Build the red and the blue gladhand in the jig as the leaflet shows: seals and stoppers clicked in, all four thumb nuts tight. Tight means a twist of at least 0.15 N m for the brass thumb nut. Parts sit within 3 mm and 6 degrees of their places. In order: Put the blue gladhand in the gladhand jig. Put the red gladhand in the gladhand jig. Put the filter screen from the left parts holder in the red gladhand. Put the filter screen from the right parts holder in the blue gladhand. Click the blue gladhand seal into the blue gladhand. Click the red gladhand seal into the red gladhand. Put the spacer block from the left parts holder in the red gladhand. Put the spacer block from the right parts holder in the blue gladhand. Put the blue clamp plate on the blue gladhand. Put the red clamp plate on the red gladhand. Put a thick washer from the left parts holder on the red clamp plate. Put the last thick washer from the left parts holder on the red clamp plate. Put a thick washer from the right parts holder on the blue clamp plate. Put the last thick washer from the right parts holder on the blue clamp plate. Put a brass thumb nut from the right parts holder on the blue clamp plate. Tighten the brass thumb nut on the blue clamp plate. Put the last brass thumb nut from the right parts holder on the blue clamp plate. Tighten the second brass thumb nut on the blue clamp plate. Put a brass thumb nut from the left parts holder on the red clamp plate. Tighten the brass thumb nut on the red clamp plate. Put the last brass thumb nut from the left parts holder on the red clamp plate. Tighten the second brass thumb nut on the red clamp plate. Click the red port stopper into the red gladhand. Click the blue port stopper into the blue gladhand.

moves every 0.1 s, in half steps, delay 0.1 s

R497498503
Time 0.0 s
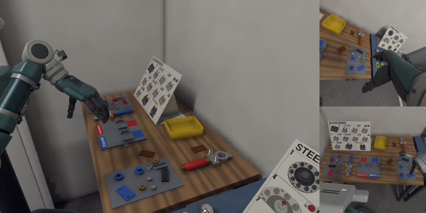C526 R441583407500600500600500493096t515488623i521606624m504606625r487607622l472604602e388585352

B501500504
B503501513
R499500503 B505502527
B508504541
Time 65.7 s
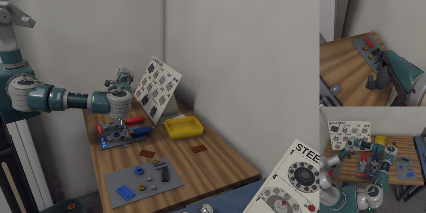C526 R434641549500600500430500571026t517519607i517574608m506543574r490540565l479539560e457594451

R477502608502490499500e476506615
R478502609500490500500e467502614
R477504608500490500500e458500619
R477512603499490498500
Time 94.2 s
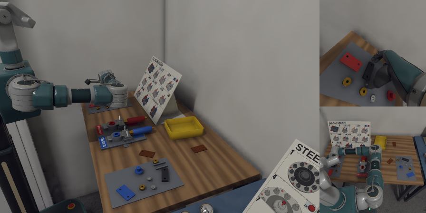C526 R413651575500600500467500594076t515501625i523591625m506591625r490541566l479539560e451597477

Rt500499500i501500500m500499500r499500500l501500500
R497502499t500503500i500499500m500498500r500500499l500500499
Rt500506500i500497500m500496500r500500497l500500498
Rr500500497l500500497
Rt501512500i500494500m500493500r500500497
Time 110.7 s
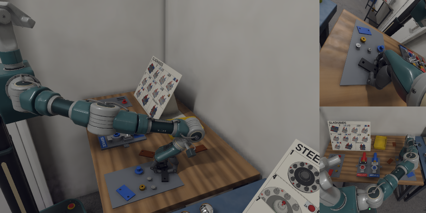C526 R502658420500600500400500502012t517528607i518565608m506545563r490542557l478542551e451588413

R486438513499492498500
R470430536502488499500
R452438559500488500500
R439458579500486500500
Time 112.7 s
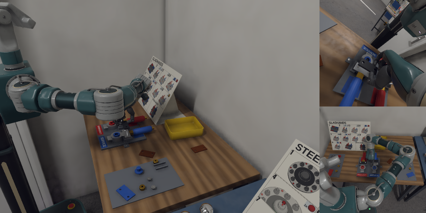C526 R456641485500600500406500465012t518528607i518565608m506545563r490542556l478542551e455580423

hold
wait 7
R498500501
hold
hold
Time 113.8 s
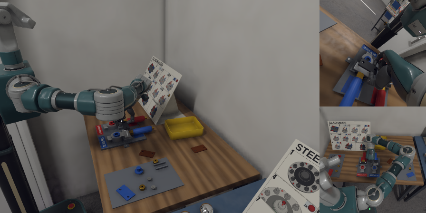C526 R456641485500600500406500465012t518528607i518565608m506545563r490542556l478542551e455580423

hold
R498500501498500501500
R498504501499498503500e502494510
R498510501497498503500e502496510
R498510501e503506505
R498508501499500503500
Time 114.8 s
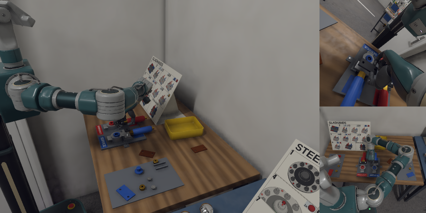C526 R456644485497600499407497465012t518528607i518565608m506545563r490542556l478542551e455581425

R498510501
R496510502
R496510502
R497510499
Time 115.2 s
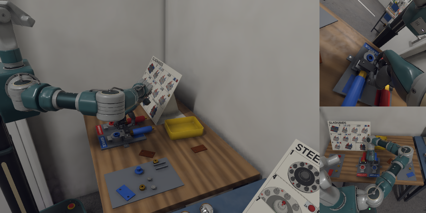C526 R456646485497600499406497465012t518528607i518565608m506545563r490542556l478542551e455582425

R497510499
R497508499
R496508502
R498508501
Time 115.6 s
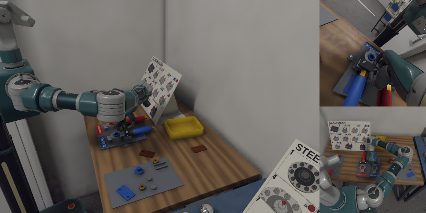C526 R456648485497600499406497465012t518528607i518565608m506545563r490542556l478542551e455583425

R498510501
R498508501
hold
hold
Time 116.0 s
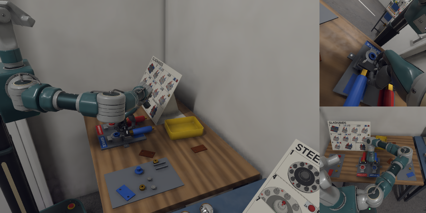C526 R456650485497600499406497465012t518528607i518565608m506545563r490542556l478542551e455584425

R497502499
hold
Rt500507497i501491496
R497500499t500502499i500497499
R497498499t500499500i500501500
R497496499t500498500
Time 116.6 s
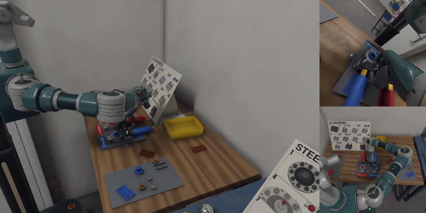C526 R456650485498600499406497465012t517528607i518565608m506545562r490542556l478542551e455584425

R497488499500504500500t500497500i500502500
R497466493500524500500t500497500i500502500e495484476
R499446483499546498500t499495500i499506500m500500502r500499501l500499501e485476452
R502446462499564498500t499495500i499507500m500499506r500499504l500499504e471480419
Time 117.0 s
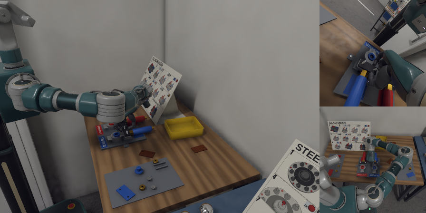C526 R456646484497600499403497474017t517525607i518568608m506545562r490542556l478541551e454581420

R504460441499572498500m500498507l500499503e457492397
R506480418502576499500m500499507r500499507l501499506e441502382
R507494404502574499500i500500499m500500506r500499505e426508378
R508502397501574497500r500499504l501499504e414510381
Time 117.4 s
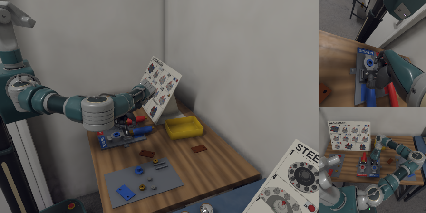C526 R457640474498600499401498517023t516520607i517574608m506543570r490541561l478540555e447580404

R507504396499574498500r500500502
R510504396499576498500
R510504396499574498500m500500501
R508504397499574498500
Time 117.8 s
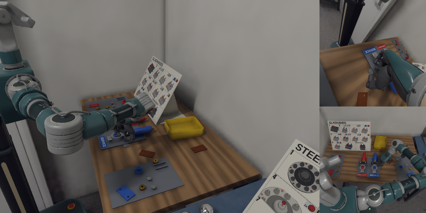C526 R460640453499600500423499564023t516520607i517573607m506543574r490540565l479539559e429582382

R509504399499574498500e392512438
R509504401500574500500e394514447
R509502401500574500500e397516457
R508502402500574500500
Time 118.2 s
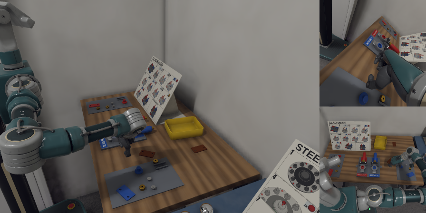C526 R462641432500600500465500594023t516520607i517573607m506543574r490540566l479539559e407585368

R508504402499574498500
R508504404499574498500
R509504405499574498500
R508512413500576500500e430502492
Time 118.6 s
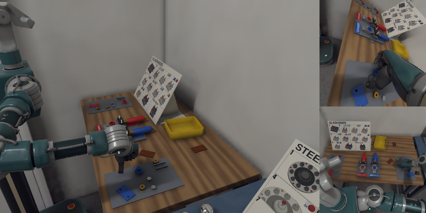C526 R464642412500600500516500599023t516520607i517573607m506543574r490540566l479539559e388586362

R507522424500574500500
R505536449500564500500
R502542475497552499500
R500530496497530499500
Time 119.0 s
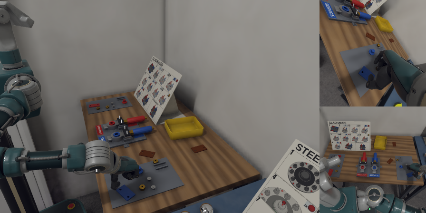C526 R466646397500600501561499579023t516520607i517573607m506543574r490540566l479539559e375585361

R499512503
hold
hold
R501498502500500500500
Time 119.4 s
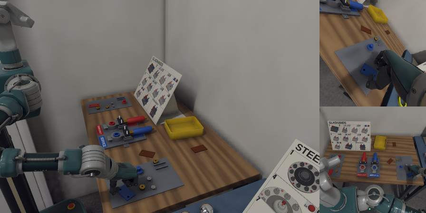C526 R466650396500600500571500570023t516520607i517573607m506543574r490540566l479539559e373584361

hold
hold
R499500503
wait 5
R502500504
hold
hold
hold
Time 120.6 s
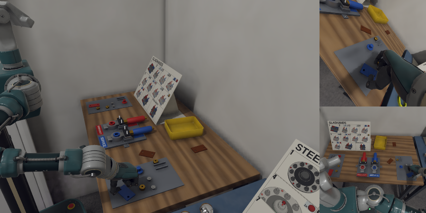C526 R466650396500600500571500570023t516520607i517573607m506543574r490540566l479539559e374584361

R499514503t500498500i499503500
R501528502t499496500i499504500
R501532502i499504500
R501524502
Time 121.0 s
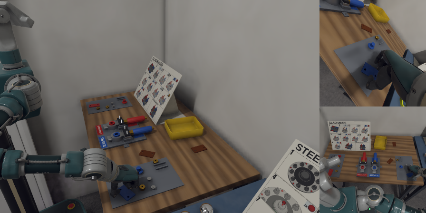C526 R466654396500600500571500570028t516518607i516577607m506543574r490540566l479539559e375584361

R499514503t500499500
hold
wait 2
R498500501
R498504501
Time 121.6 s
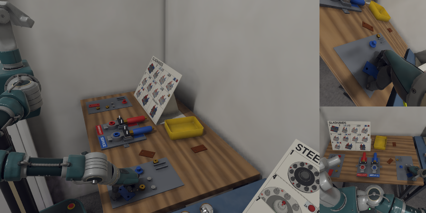C526 R467656396500600500571500570030t516516607i516578607m506543574r490540566l479539559e375585361

R499506503
R501506502
R499500503
hold
hold
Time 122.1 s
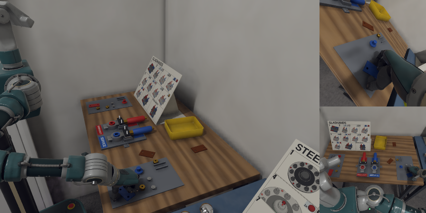C526 R467657396500600500571500570030t516516607i516578607m506543574r490540566l479539559e376585361

hold
Rt500499500
hold
Rt501500500
Rt501505500i501495501
hold
Ri500495500
R501502502t500503500i500495500
Ri500495500
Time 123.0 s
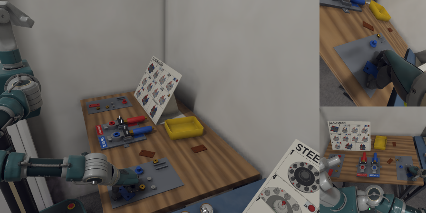C526 R467657396500600500571500570023t517521607i517573608m506543574r490540566l479539559e376585361

Rt500497500i501495500
Rt500499499i500498499
Rt500502499i500498499m500500498r500500499l500500499
Rt500505499i500498499m500500497r500500497l500500498
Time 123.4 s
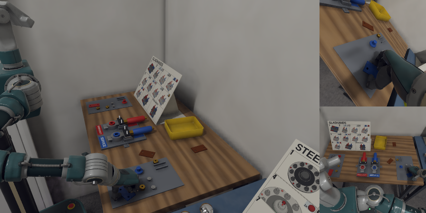C526 R467657396500600500571500570022t516519607i517569607m506543574r490540566l479539559e376585361

Rt500505499i500497500m500500497
R499502503m500500497l500501498
Rt500503499r500501499
Rr500501499
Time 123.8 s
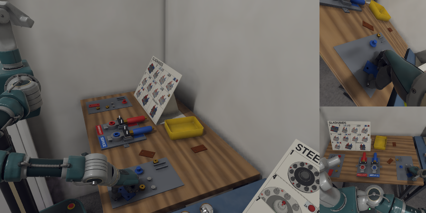C526 R467657396500600500571500570020t517522607i517570607m506543570r490541562l478540556e376585361

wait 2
R499494503
R500486504500496500500
R500464509500478500500
R499442516500454500500t500505499i501493498m500500499r500500499l500500499
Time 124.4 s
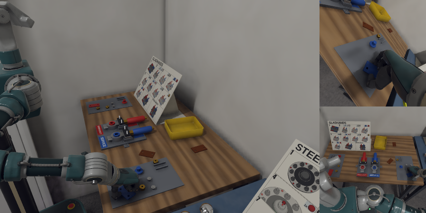C526 R467656396500600500570500571020t517522607i517570608m506543570r490541562l479540556e375585361

R495436533500436500500
R494446553500428500500t500506498i501492497m500501498r500500498l500500498
R493464576500426500500t500507497i501491496m500501498r500501498
R492476592500426500500t501508497i502490496m500500498
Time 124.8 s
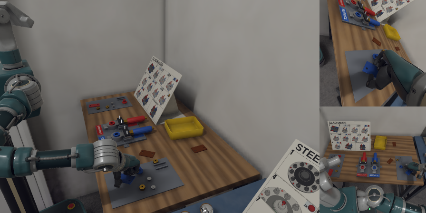C526 R466645403500600500533500594020t517522607i517570608m506544568r490541561l478540555e381586361

R488486603498426501500t501509497m500500498r500501498l501501499
R486488603498424501500
R488490603500426500500t500511496i502489495m500501498l500501498
R487490601501426502500
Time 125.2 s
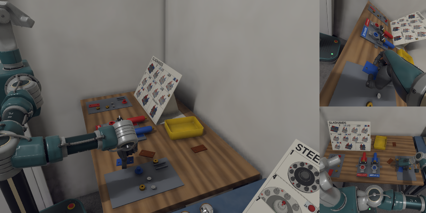C526 R463642423500600499482501598020t517522607i517570608m506544566r490542559l479541553e397585364

R486490599501426502500t500512496i502487495m500500498r499501498
R487488596500426500500
R488488594500426500500
R486490590500426500500
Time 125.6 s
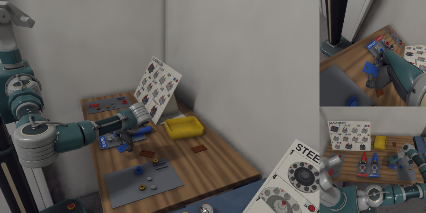C526 R461640442500600500436500577020t517522607i518570609m506544564r490543557l478541552e417583373

R487492587500428500500
R487490587500428500500m500501499r500500499l500501499
R488488589500426500500
R488490589500426500500
